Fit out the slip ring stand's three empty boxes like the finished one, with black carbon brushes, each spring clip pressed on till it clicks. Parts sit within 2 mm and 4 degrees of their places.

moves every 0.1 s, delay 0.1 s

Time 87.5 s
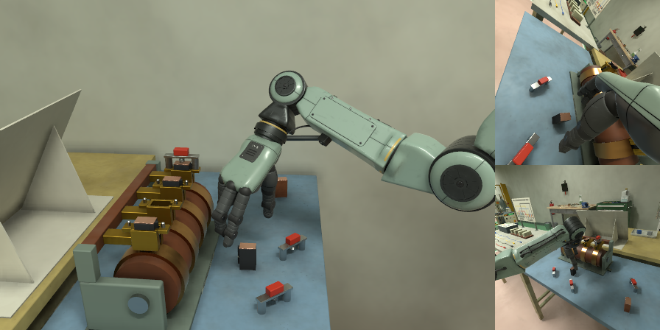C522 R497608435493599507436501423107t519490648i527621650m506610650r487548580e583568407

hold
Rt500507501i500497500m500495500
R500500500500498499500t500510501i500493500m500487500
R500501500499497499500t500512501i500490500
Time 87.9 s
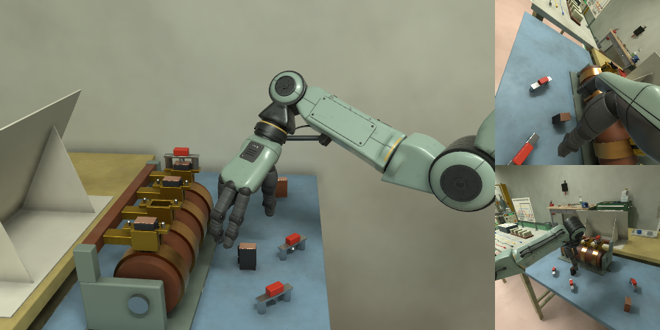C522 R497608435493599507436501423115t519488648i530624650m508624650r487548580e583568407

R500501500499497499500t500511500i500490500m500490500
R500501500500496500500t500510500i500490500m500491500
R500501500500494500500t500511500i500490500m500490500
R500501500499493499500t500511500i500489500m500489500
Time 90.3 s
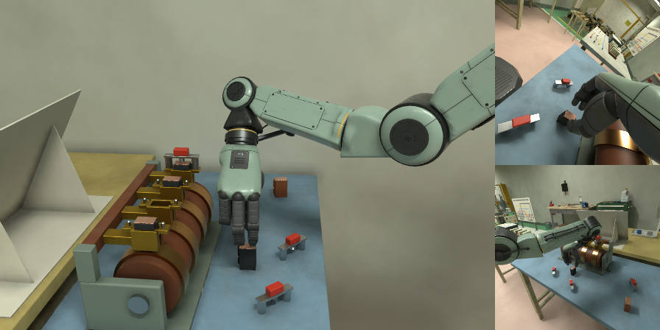C522 R497612435501600501490501400034t520530649i531582650m508583650r487548580e564553417

hold
hold
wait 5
R500502499
R500503499
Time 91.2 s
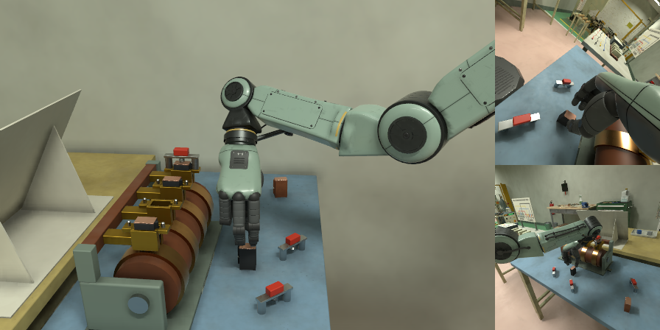C522 R497612435501600501492501400034t520530649i531582650m508583650r487548580e564553417

R500505499
R499506499
R499508499
R500509499
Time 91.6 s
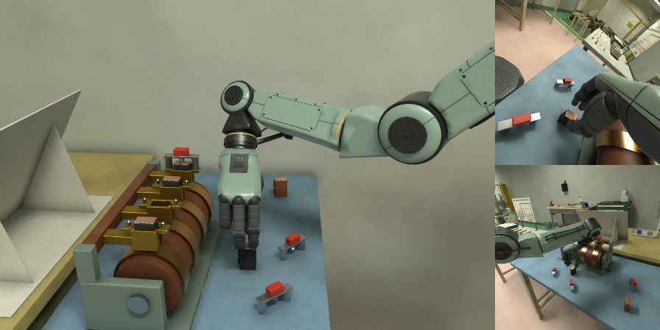C522 R497614435501600501492501400034t520530649i531582650m508583650r487548580e564553417

R500510499
R500510500
R500509500
R500507500
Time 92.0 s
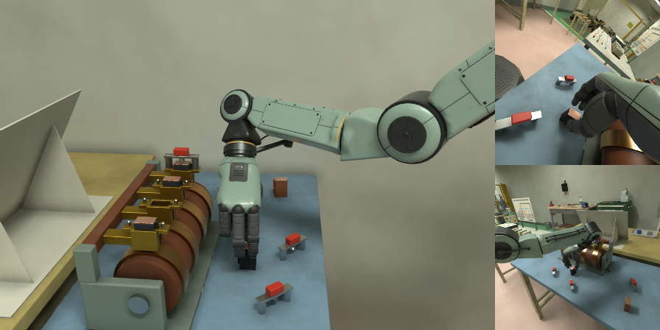C522 R497618434501600501492501400034t520530649i531582650m508583650r487548580e563553417

R500505500
R500503500
R500502500
hold
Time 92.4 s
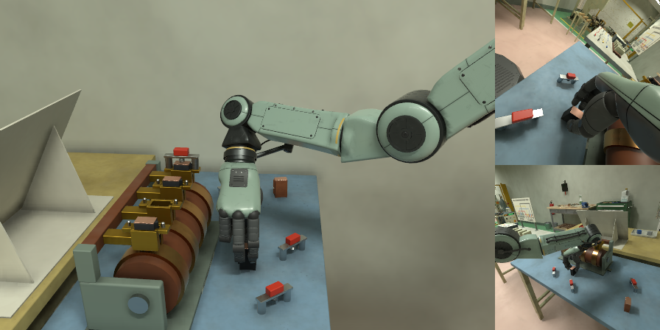C522 R497621434501600501492501400034t520530649i531582650m508583650r487548580e563553417

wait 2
Rt500504500i500497500m500497500
Rt500505500i500496500m500496500
Rt500505500i500495500m500495500
Rt500505500i500495500m500495500
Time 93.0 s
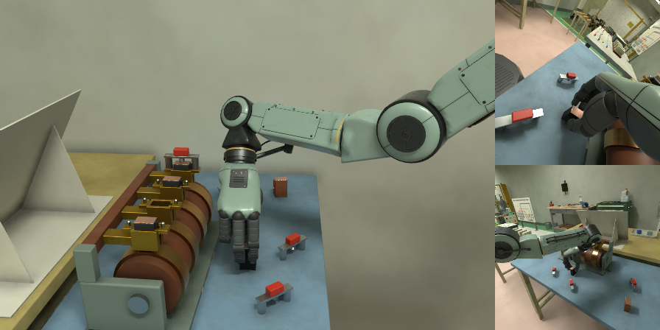C522 R497621434501600501492501400028t520533649i531580650m508580650r487548580e563553417

Rt500504500i500495500m500495500
Rt500504500i500495500m500495500
Rt500505500i500495500m500495500
Rt500500499i499500500m500498500
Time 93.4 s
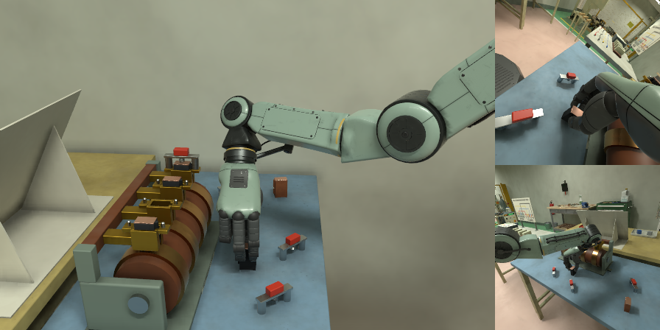C522 R497621434501600501492501400018t520537649i531574650m508575650r487548580e563553417

Rt500506498i499498499m500498499r500500499
Rt501512496i499495498m500496498r500500496
Rt501517495i499493498m500494497
Ri499493498r500500496
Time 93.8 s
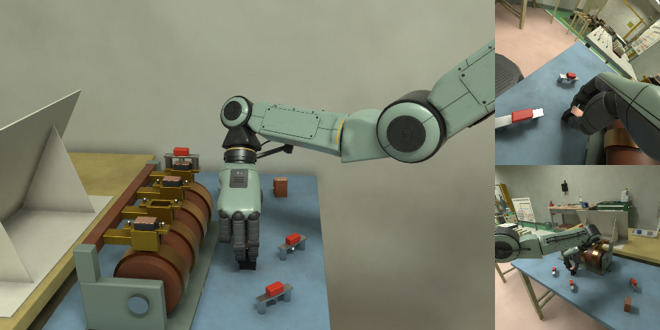C522 R497621434501600501492501400016t520538648i531574650m508573650r487548579e563553417

Rr500500497
Rt501514496r500500497
Rr500500497
Rr500501497
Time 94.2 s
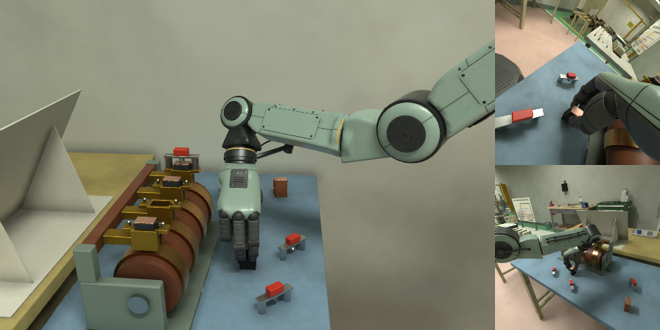C522 R497621434501600501492501400015t520539648i531573650m508573650r487548574e563553417

hold
Rr500501497
hold
R500499500m499493497r500501497
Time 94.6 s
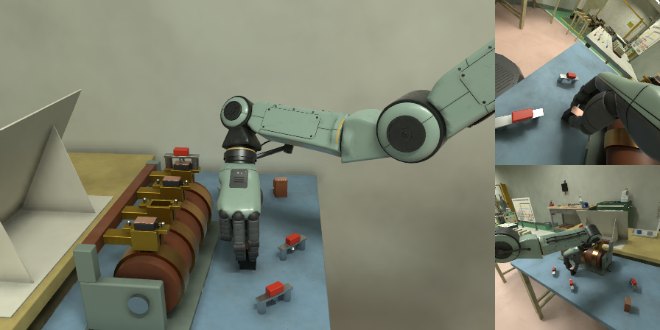C522 R497621434501600501492501400015t520539648i531573650m508573650r487550571e563553417

R500497500
R500496500500501500500
R500494500500502500500r500501499
R500494500500502500500
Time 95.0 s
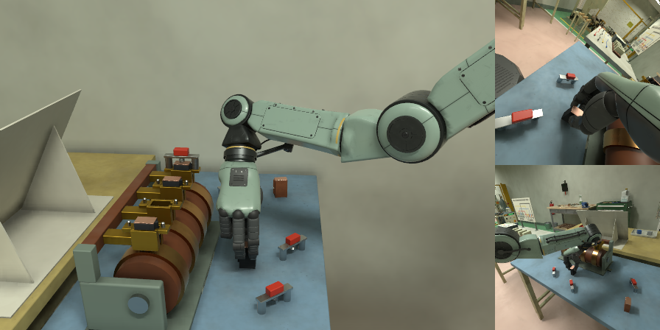C522 R497620434501600501491501400015t520539648i531573650m508573650r487550568e564553417

R500495500
R500497499500501500500
hold
R501500500
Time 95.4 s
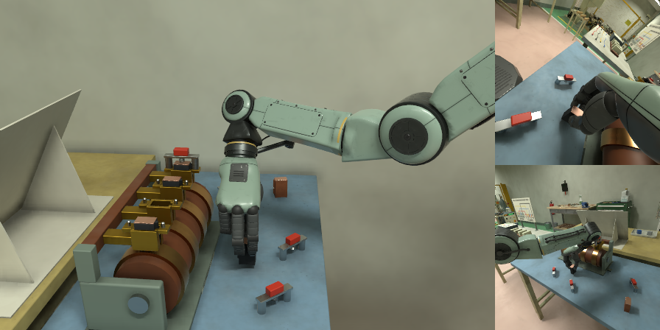C522 R497618434501600501489501401015t520539648i531573650m508573650r487551567e564554416

hold
hold
hold
R500498500500502500500
R500495500500505500500
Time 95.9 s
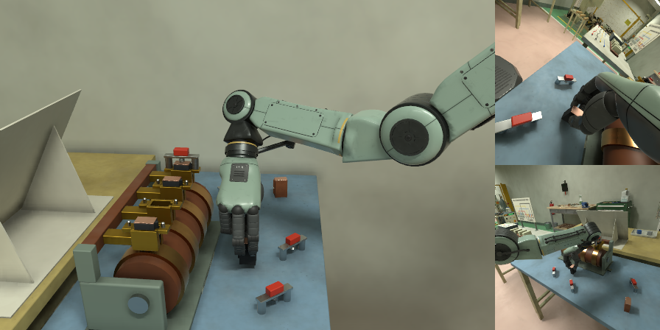C522 R497618434501600501489501401015t520539648i531573650m508573650r487551567e565554416

R500493500500508500500
R501491499500511500500
R501489499500514500500
R501487500500516500500
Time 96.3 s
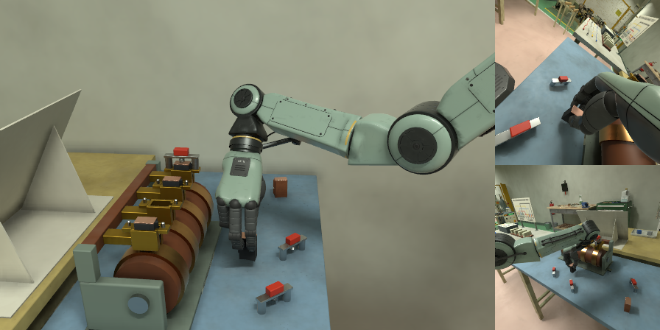C522 R497614434501600501475501403015t520539648i531573650m508573650r487551567e568557415

R501487500500517500500
R500488499500517500500
R500489499500517500500
R500490499500517500500
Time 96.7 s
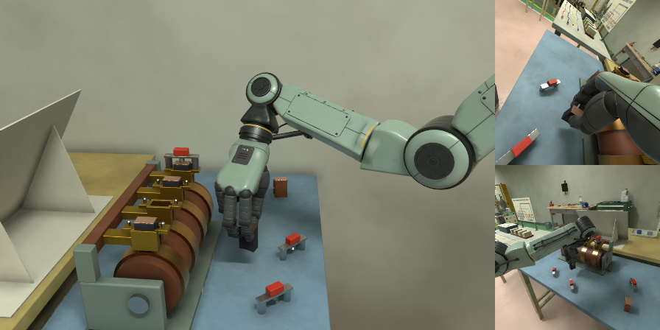C522 R497609434502600501451502413015t520539648i531573650m508573650r487551567e574562412

R500490499500517500500
R500490499500517500500
R500490499500516501500
R500490499500516501500
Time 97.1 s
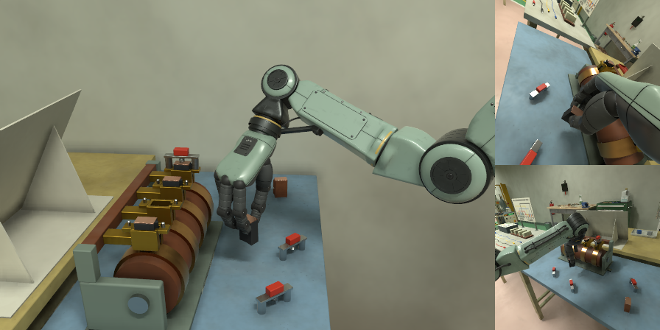C522 R497604434502600501430502429015t520539648i531573650m508573650r487551567e579566409

R500491499500517500500
R499491499500517500500
R499491499500517500500
R499491499500517500500
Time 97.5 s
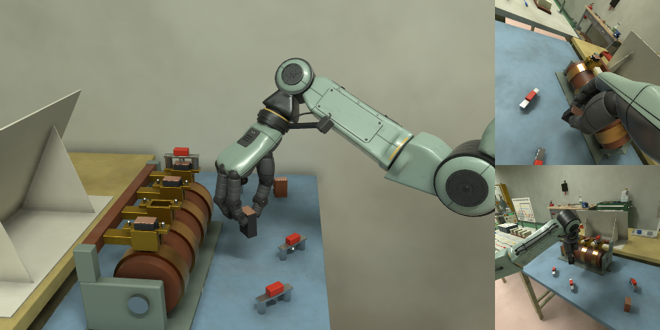C522 R497601433501600500415501447015t520539648i531573650m508573650r487551567e584569405

R499491498500516500500
R499492498500516500500
R499492499500517500500
R498491499500517500500
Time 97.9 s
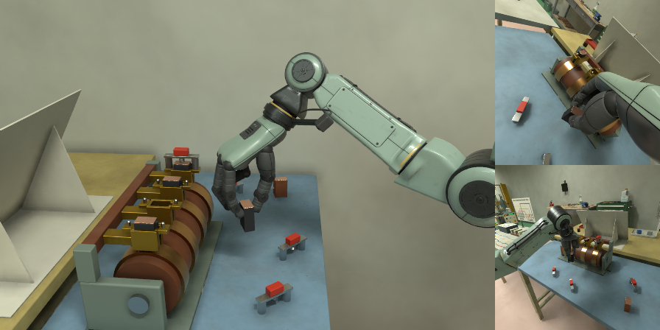C522 R496596433502600499404501473015t520539648i531573650m508573650r487551567e587572401

R498492499500517500500
R498492499500517500500
R498492498501516500500t500513496i499492497
R498491498501516500500
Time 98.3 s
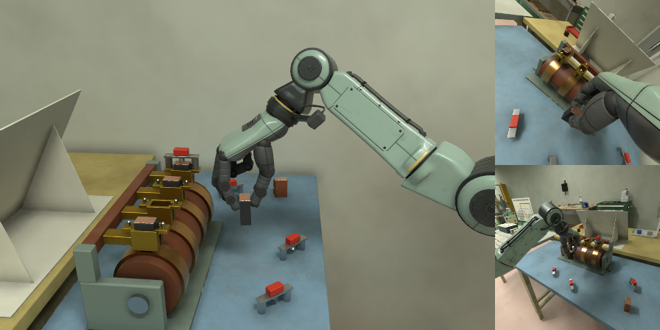C522 R495593432501600499400501500015t520539648i531573650m508573650r487551567e589573397

R498491498500517500500
R498491498500517500500
R498491498500517500500
R498491498500517500500
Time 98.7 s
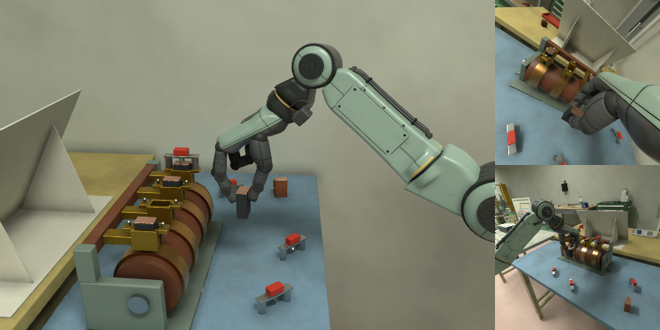C522 R494589431501600498403501525015t519539648i531573649m508573649r487551567e590574394

R498491498501517500500
R497491497501516500500
R495490497500517500500
R494489497500518500500
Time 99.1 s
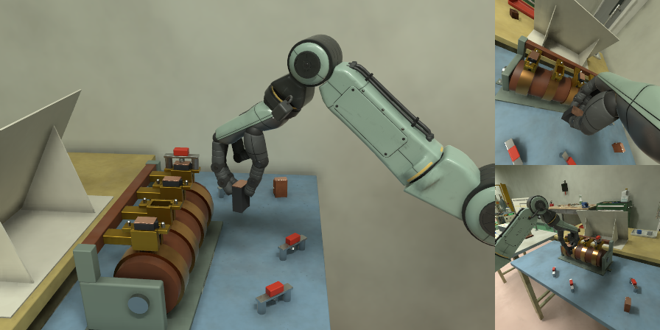C522 R493586431500600499411501547015t519539648i531573649m508573649r487551567e588574391

R493489496500517499500
R491489495500517499500
R490488495500518500500
R489488495501518500500
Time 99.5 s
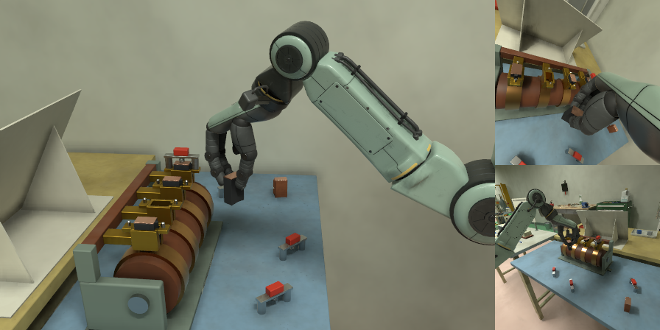C522 R490581429500600498427502569015t519539648i531573649m508573649r487551567e582572390

R488489495501517500500
R488490495500517499500
R487491496500517499500
R485491496500516500500
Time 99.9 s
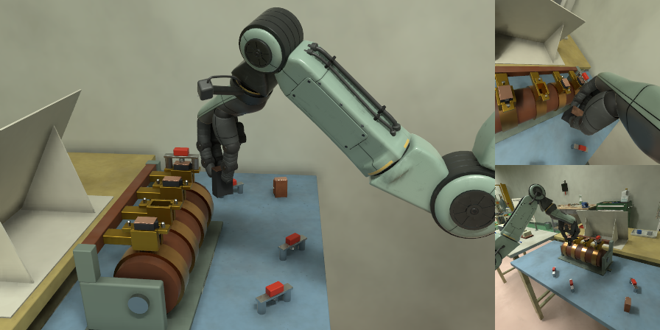C522 R484575427500600498452501588015t519539648i531573649m508573649r487551567e573568388

R484493495500515500500
R484494495500515500500t502514497
R483496496501515500500
R482498496501514500500
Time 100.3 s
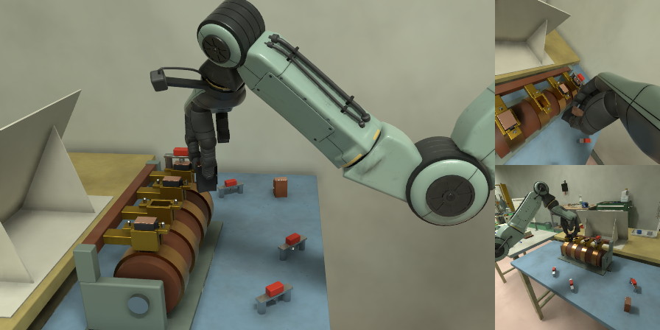C522 R477573425499600498474501597015t519539649i531572649m508573649r487551567e563562386

R479499496501514500500
R476499496502513501500
R474498496502512501500
R475499496501511500500
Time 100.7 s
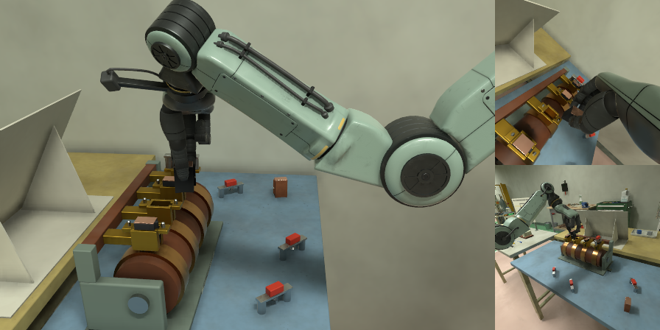C522 R467572423499600501495499600015t519539649i531572649m508573649r487551567e552554384

R480501498501508500500
R486504499501505501500
R491505499500503501500t502514496i499494499m500493497
R495506499500502501500
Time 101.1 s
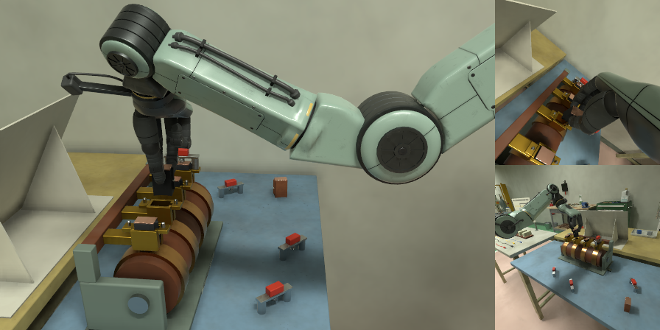C522 R459574422499600502506498600015t519539649i531573649m508573649r487551567e544545383

R497503500
R499501500
hold
hold
hold
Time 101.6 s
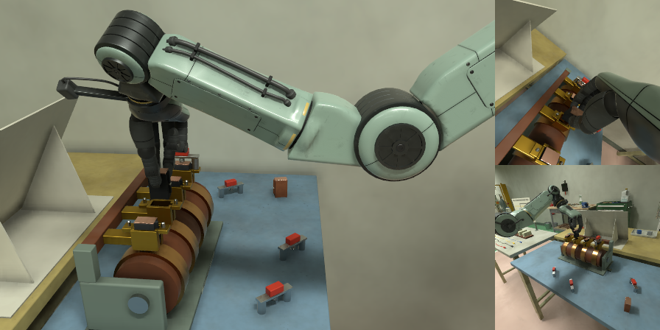C522 R458575422498600502508498600015t519539649i531573650m508573649r487551567e543544383

R500501500499500500500
R500502500
R500503501498501501500
R500504501
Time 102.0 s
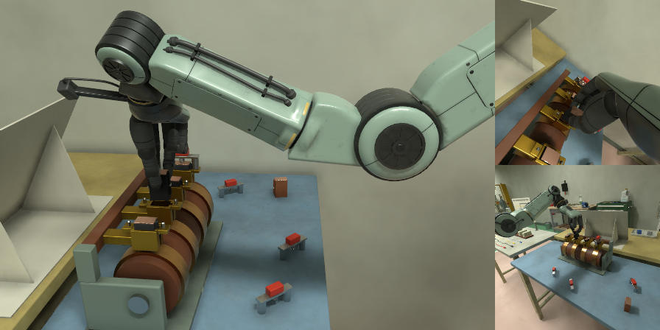C522 R458576422498600501508499600015t519539649i531573650m508573649r487551567e543544383

R500504501498501501500
R500503500498501501500
hold
hold
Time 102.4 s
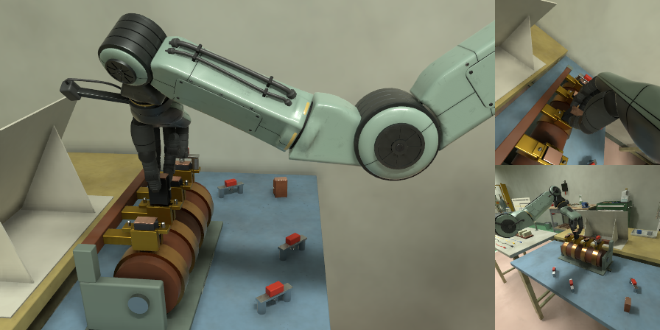C522 R458577422497600498509502600015t519539649i531573650m508573649r487551567e543544384

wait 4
R501499499501500501500
R501500499
R500502499
R500502500
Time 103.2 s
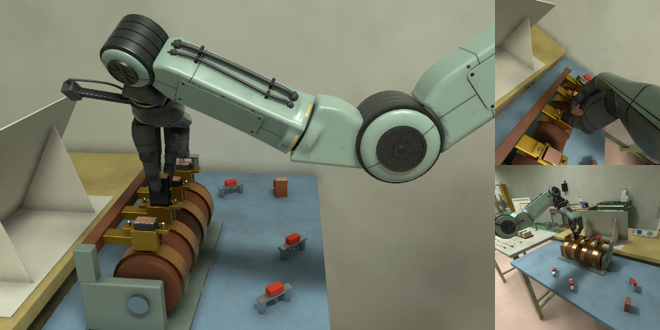C522 R458577422496600499509501600015t519539649i531573650m508573649r487551567e544545383

R500502500
R500502500
R500502500
hold
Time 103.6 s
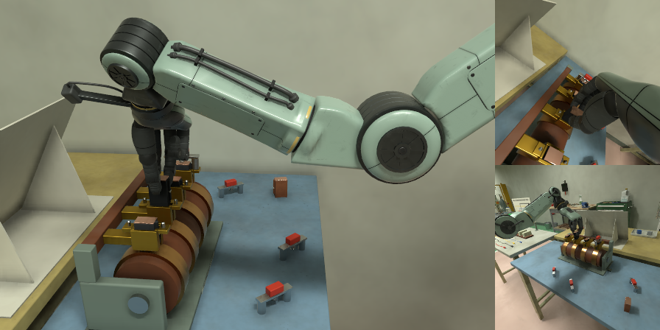C522 R458578422496600499509501600015t519539649i531573650m508573649r487551567e544545383

hold
hold
R500502500
R500504500
R500505500
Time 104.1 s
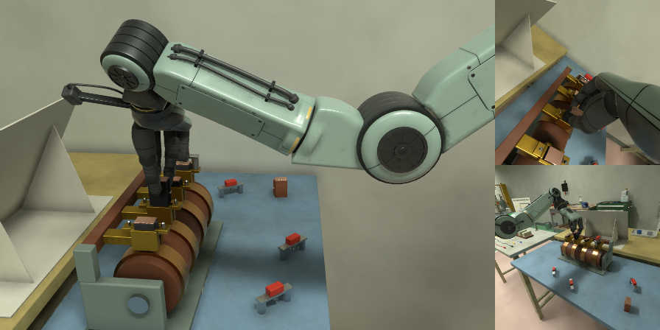C522 R458579422496600499509501600015t519539649i531573650m508573649r487551567e544545383

R500505500
R501506500
R501506500
R500506500
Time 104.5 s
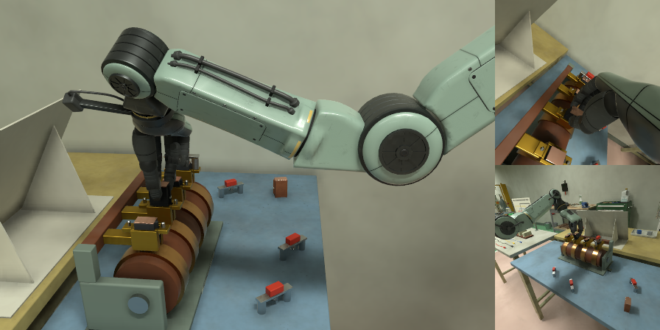C522 R458581422496600499509501600015t519539649i531573650m508573649r487551567e545546383

R500506500
R500505500
R500504500
R500502500
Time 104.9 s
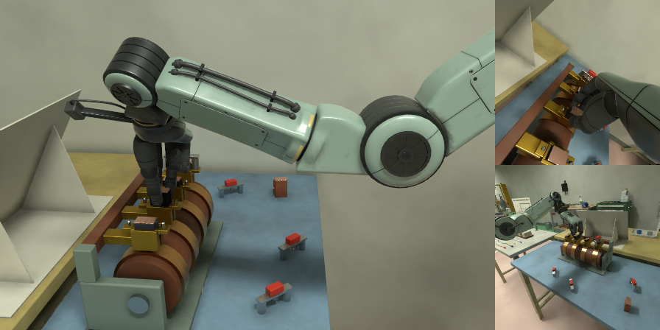C522 R458584422496600499509501600015t520539649i531573650m508573649r487551567e545547383

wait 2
Rt501507498i500496499m500497499
R500500500t501500500i500499500m500499500
Rt500499500i500501500m500501500
hold
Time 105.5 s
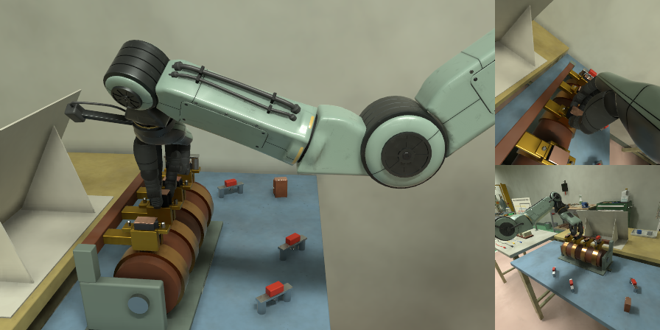C522 R458585422496600499509501600016t520538649i531573650m508573650r487551567e545547383

Rt499500500i500501500m500501500
Rt500499500i500502500m500502500
Rt500495500i500505500m500505500r500500501
Rt500494500i500506500m500507500r500498506
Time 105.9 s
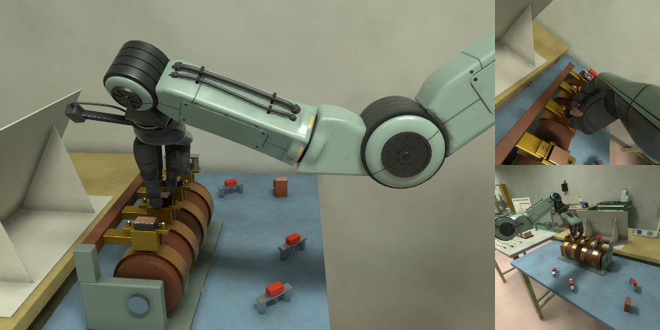C522 R458585422496600499509501600020t519536649i531575650m508575650r487551567e545547383

Rt500496500m500504500r500499506
Rr500499506
Rr500499506
Rr500499506
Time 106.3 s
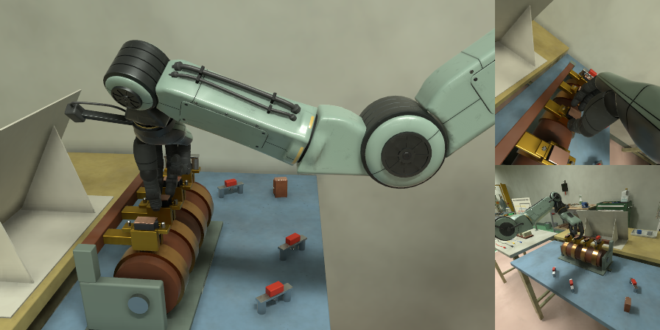C522 R458585422496600499509501600030t519531649i531580650m508581650r487550573e545547383

Rr500499504
hold
hold
R501494500r500500501
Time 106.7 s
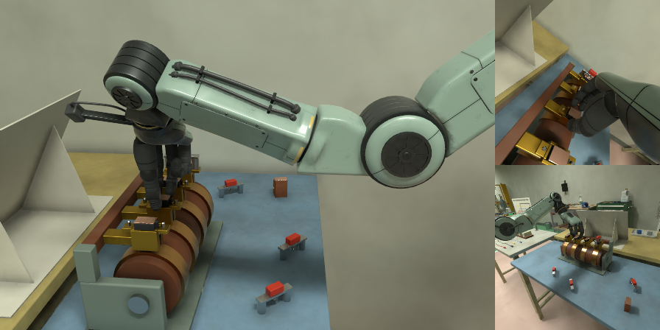C522 R458585422496600499509501600030t519531649i531581650m508580650r487549579e545547383

R501488500500500499500
R502485500
R505485501500500499500
R512490504500499499500
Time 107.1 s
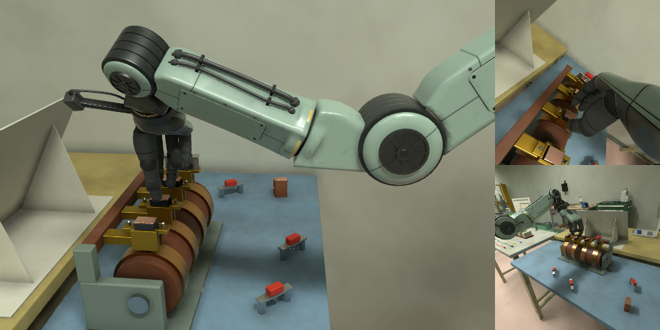C522 R459581422497600499509501600030t519531649i531581650m508580650r487549580e545546383

R520495507500497499500
R527498511500495499500
R532499515499494498500
R533500518499493498500
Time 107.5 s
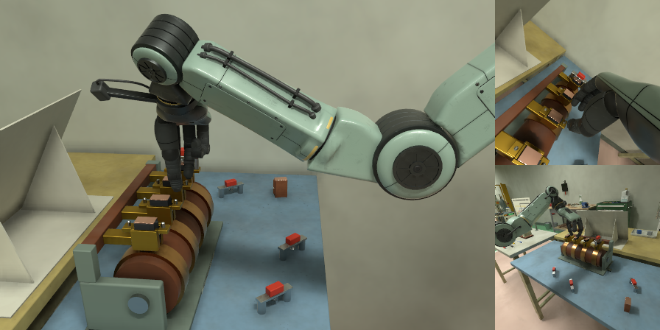C522 R468577426498600499504501600030t519531649i531581650m508580650r487549580e550552385

R529500521500493499500
R522500522501494500500
R515501523500494500500
R510502524500494499500
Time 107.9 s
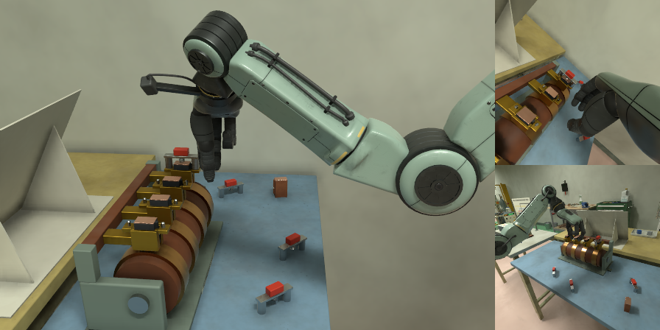C522 R480577436498600499493501600030t519531649i531581650m508580650r487549580e560560389

R507503526500495499500
R507505527500495500500
R507506529501495500500
R506507530501495500500
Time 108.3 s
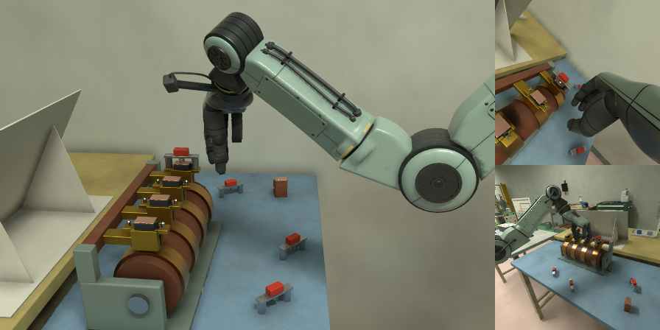C522 R483579446500600498486502599030t519531649i531581650m508580650r487549580e564561394

R506508531500495500500
R506509532500495501500
R506510533500495501500
R506510533500495500500
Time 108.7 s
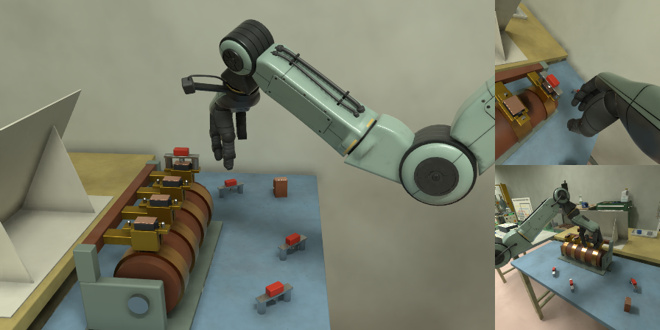C522 R485583461500600498477502597030t519531649i531581650m508580650r487549580e567562400

R506510532501495501500
R505510531501496501500
R504511530500496500500
R503510530501496500500
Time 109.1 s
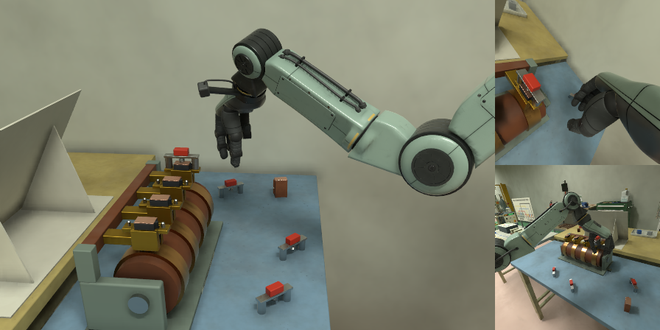C522 R487588476500600498470502595030t519531649i531581650m508580650r487549580e570561406

R503511529501497501500
R501511530500497501500
R500511531500497501500
R499512531501497501500
